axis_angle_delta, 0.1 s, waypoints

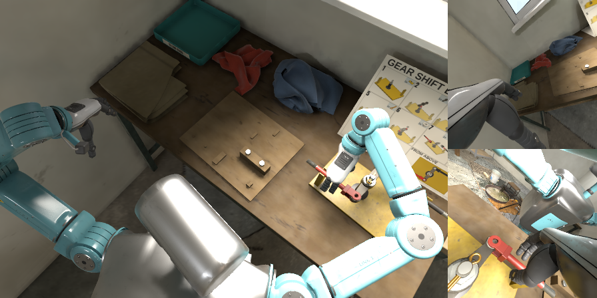R 476 -327 923, 4 -7 -100, -86 51 -7, 31, tips 15 24 124, 24 70 126, 6 69 125. L 377 276 1159, 0 0 -100, -100 0 0, 96, tips 15 12 123, 21 -106 124, 4 -106 125. Base. Camera 76 -144 1830, 43 16 -89, 24 -97 -5

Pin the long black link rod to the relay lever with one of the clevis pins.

right position: -0.1 -0.1 1.4; rotation: -0.03 -0.07 1.00 0.5; gripper: 3.0; thumb: 0.0 0.0 0.0; index: 0.0 0.0 -0.1; middle: 0.0 -0.1 0.0
left position: 0.1 0.0 -0.1; rotation: 0.55 -0.54 -0.64 0.5
base: 0.0 0.0 0.0
